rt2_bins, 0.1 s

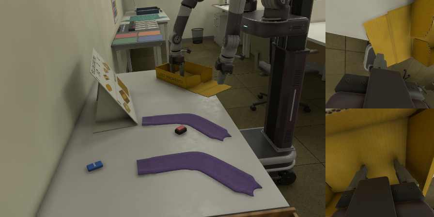R 509 -76 15, 0 0 -100, 54 -84 0, 79. L 319 220 57, 14 -24 -96, 7 -97 25, 0. Base. Camera 673 1447 556, -3 -89 -45, -99 8 -8

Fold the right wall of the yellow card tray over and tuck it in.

0 128 128 128 128 128 128 39 126 131 126 122 128 136 255 128 128 128
